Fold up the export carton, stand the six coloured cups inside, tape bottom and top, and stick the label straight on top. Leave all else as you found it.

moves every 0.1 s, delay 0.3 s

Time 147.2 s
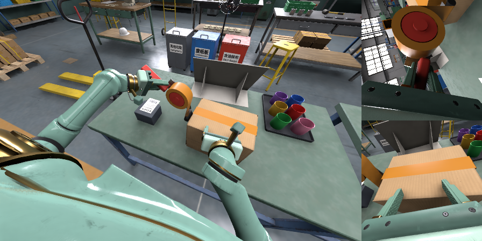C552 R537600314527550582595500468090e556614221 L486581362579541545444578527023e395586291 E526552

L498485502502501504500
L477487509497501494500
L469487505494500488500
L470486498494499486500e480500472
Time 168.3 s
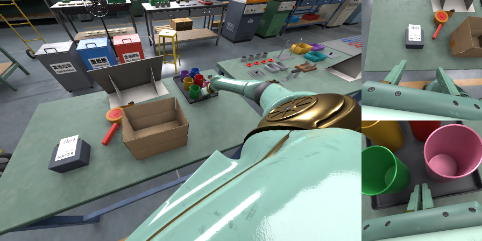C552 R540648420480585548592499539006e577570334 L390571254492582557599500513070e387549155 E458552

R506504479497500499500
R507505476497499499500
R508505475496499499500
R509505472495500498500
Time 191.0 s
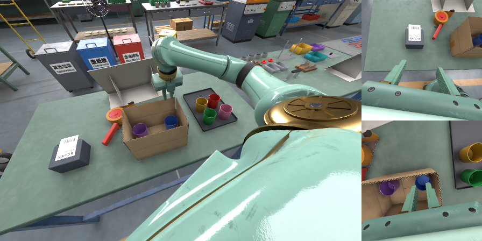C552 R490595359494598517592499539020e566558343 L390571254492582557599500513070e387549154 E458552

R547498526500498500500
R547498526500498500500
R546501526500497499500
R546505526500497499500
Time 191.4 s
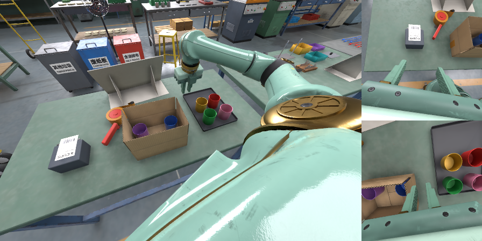C552 R511594371493598517591499542020e584551337 L390571254492582557599500513070e387549154 E458552

R545513525501498500500
R542521523501498500500
R537529520500497500500
R532536516500497500500
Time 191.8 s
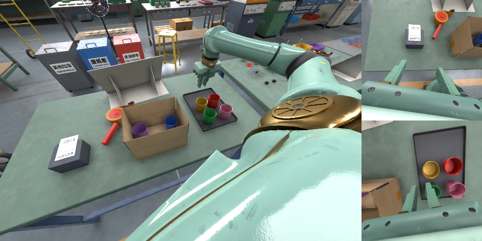C552 R528595381493598516589499546020e592545333 L390571254492582557599500513070e387549154 E458552

R530541515501498500500
R528543514501498500500
R521535511500498500500
R510517505
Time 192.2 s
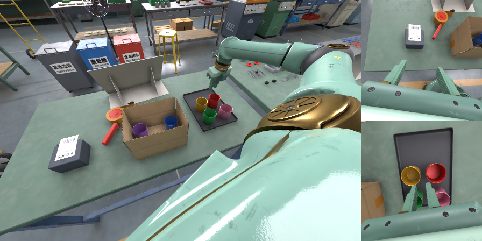C552 R547610391492598516587499549020e597542329 L390571254492582557599500513070e387549154 E458552

hold
hold
hold
hold
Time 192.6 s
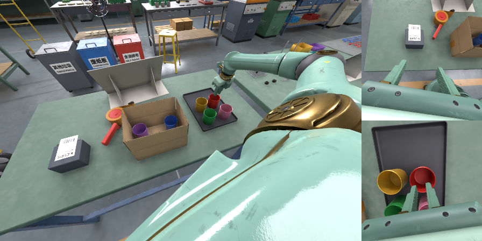C552 R554622395492598516586499551020e596545330 L390571254492582557599500513070e387549154 E458552

hold
R499500499
hold
hold
R500500500
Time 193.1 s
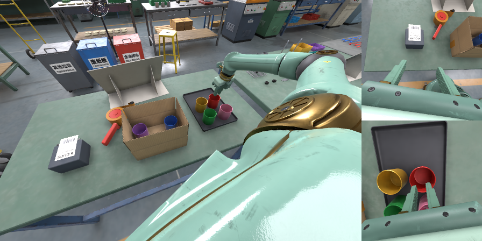C552 R554622395492598516586499551020e596545330 L390571254492582557599500513070e387549154 E458552

hold
R500502501
R499514503
R499525505
R500527505
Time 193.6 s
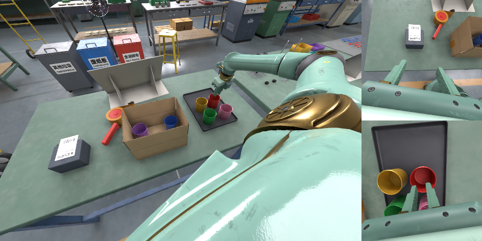C552 R554622395492598516586499551020e596545330 L390571254492582557599500513070e387549155 E458552

R501522503
R500513501
R501505501501500499534
R501502501
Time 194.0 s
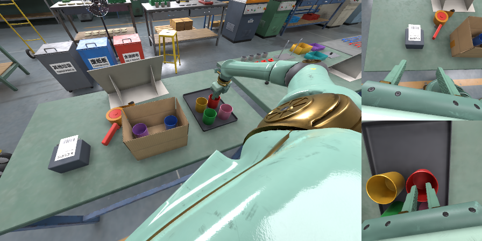C552 R554632397492598516586499551020e593551331 L390571254492582557599500513070e387549154 E458552

R500502500500500500500
R500501500
R500499500
R500498500
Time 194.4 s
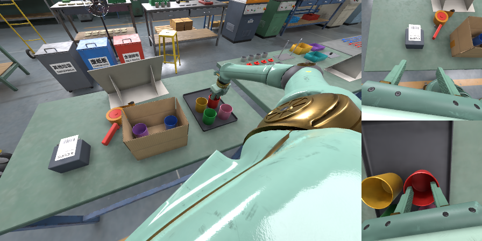C552 R554635398492598517586498551041e592554332 L390571254492582557599500513070e387549155 E458552

R500493500
R500474501
R500455501
R500447499
R500448498
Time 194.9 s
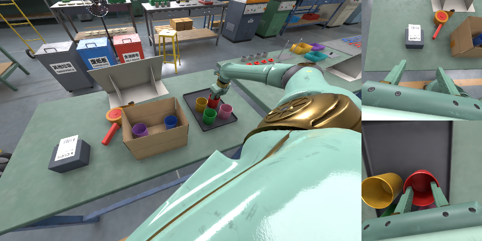C552 R554632398492598516586498551042e593551331 L390571254492582557599500513070e387549154 E458552

R500467499
hold
hold
R500499500
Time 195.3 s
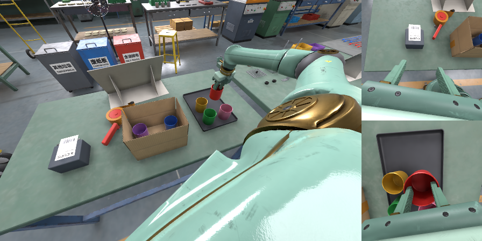C552 R554611398492598517586498551042e596542330 L390571254492582557599500513070e387549155 E458552

R500498499
hold
hold
hold
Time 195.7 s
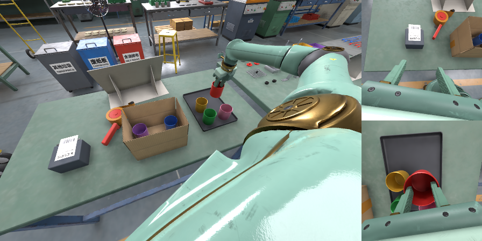C552 R554611398492598516586498551042e596543330 L390571254492582557599500513070e387549154 E458552

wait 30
R488480492500501500500
R475462484500502500500
R471456481500503500500
R469458481500503500500
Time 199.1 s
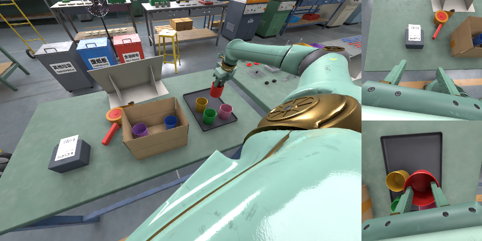C552 R554610398492598516586498551042e596542330 L390571254492582557599500513070e387549154 E458552

R466462480500503500500
R463466478499503501500
R459472475499502501500
R455478473500502500500
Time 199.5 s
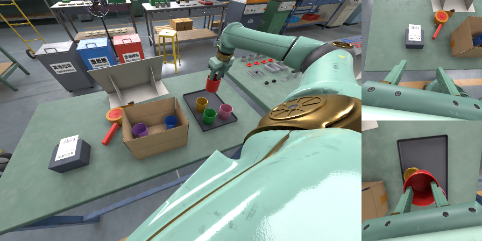C552 R540591389493598517588498547042e595541331 L390571254492582557599500513070e387549155 E458552

R454486473500503500500
R454492472500503500500
R453496471500503500500
R452497470
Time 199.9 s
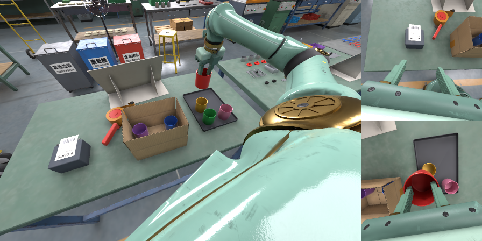C552 R522580378494598517590498544042e585547338 L390571254492582557599500513070e387549155 E458552

R453497470499502501500
R455497471499503501500
R455497471500503501500
R455497472500503500500e456498508
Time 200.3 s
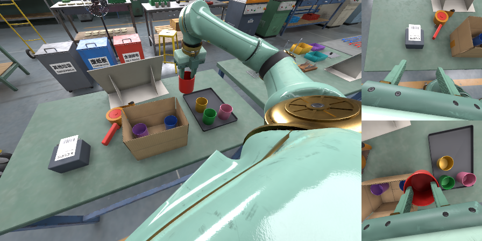C552 R503578367495598518591498540042e573550343 L390571254492582556599500513070e387549155 E458552

R455496472500502500500
R457499473500502501500
R463513476500502501500
R472530482e472523495
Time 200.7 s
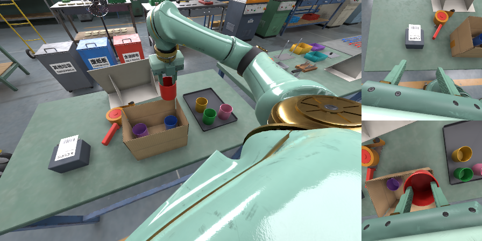C552 R483578354496598518593498536042e554549348 L390571254492582557599500513070e387549155 E458552

R486544490e489537492
R498552497e503542490
R502556500e508544487
R502556501e508542485
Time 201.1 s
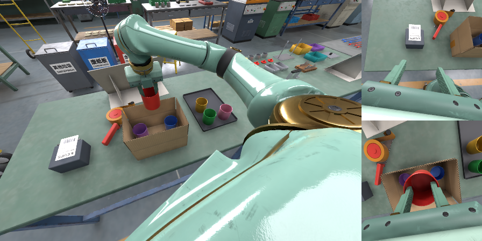C552 R467584344496598518594498533042e538552347 L390571254492582557599500513070e387549155 E458552

R502554502e508538483
R502552502500501500500
R502548500
R502542500
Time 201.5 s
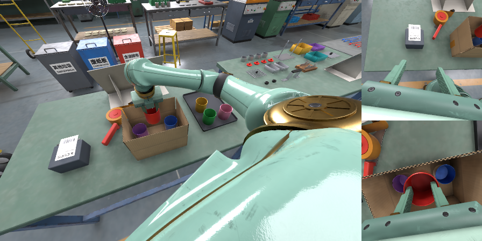C552 R466611343496598518594498534042e540573340 L390571254492582557599500513070e387549154 E458552

R502533500
R502524501
R501514501
R501506500
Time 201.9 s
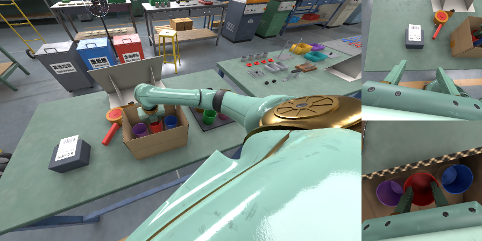C552 R466631343496598517595498533042e541583334 L390571254492582557599500513070e387549154 E458552

hold
hold
hold
hold
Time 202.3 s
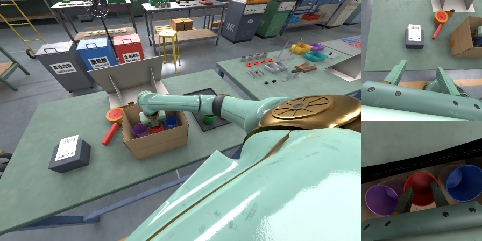C552 R465635344496598518594498533042e541584334 L389571254492582557599500513070e387549155 E458552

hold
R501503500500500501483
hold
R501501500
R500497501
R500493501
